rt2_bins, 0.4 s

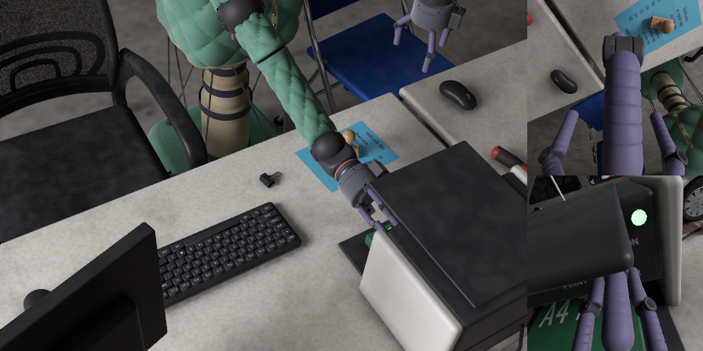R 909 -102 138, 100 0 0, 0 -97 25, 32. L 636 138 288, 0 0 -100, 0 -100 0, 102. Camera 1479 -790 1265, -55 35 -76, 50 87 4

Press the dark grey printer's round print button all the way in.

0 113 163 126 127 128 129 226 128 128 128 128 128 128 0
